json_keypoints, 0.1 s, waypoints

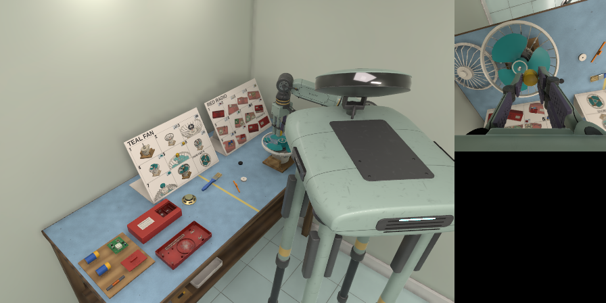R 636 87 201, 0 1 -100, -53 85 1, 28. Base. Camera -684 427 1043, 81 -5 -58, -7 -100 0
{"arm": {"points": [635.7, 86.5, 321.3, 648.4, 67.1, 201.2, 622.9, 107.9, 201.5]}, "base": [0.0, 0.0, 0.000]}

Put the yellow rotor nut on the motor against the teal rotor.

{"arm": {"points": [635.4, 87.6, 321.2, 646.3, 71.2, 201.1, 625.2, 105.6, 201.3]}, "base": [1.7, -6.6, -0.020]}
